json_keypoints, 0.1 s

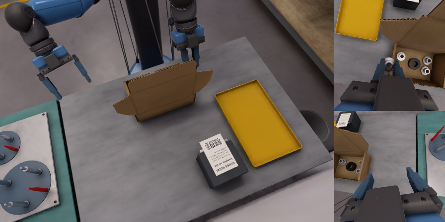R 436 -276 171, 59 27 -76, 42 -91 0, 94. L 404 122 136, 44 8 -90, 17 -98 0, 26. Base. Camera 829 -23 724, -41 4 -91, 19 98 -4
{"right": {"points": [365.8, -308.5, 262.2, 412.0, -223.9, 170.8, 460.0, -327.3, 170.5]}, "left": {"points": [351.4, 112.8, 243.8, 407.7, 99.6, 136.1, 399.7, 144.9, 136.2]}, "base": [0.0, 0.0, 0.000]}

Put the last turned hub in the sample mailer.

{"right": {"points": [366.1, -308.8, 262.0, 412.3, -224.1, 170.7, 460.3, -327.5, 170.3]}, "left": {"points": [346.0, 67.0, 231.0, 399.6, 65.7, 123.2, 396.2, 85.5, 123.2]}, "base": [0.1, 0.1, 0.000]}
